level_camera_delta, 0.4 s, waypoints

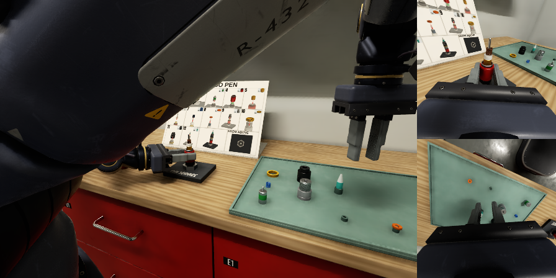R 278 142 361, 0 100 0, -100 0 -2, 24. L -63 228 605, 92 9 39, 39 0 -92, 29. Base. Camera 288, -1 29 96, 100 3 0

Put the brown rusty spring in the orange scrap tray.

R371465592500447500500 L500500500500500500471 B500500500
